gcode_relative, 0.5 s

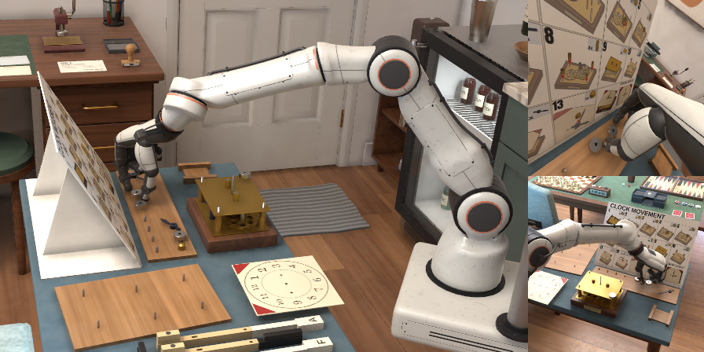R 797 102 30, 2 -1 -100, 90 -43 3, 19, tips 21 38 176, 22 95 178, 9 61 105, -14 57 94, -30 56 84. Base. Camera 71 1614 913, 25 -86 -45, -95 -31 7

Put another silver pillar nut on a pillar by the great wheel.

G91 G1 X0.4 Y0.1 Z0.0 A0.0 B0.0 C0.0 S9.6
M100 (thumb) 0.2 6.3 -0.4
M100 (index) 0.6 -9.0 -0.1
